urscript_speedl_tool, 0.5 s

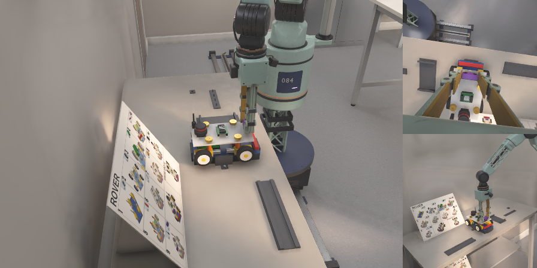R 135 668 1007, 0 100 0, 11 0 -99, 53. Base. Camera 798, -2 58 81, 100 3 0

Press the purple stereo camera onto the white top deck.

speedl(in_tool([0.001, 0.000, -0.012, 0.00, 0.00, 0.00]), a=5)
rq_move(167)
set_base([0.000, 0.000, 0.000])
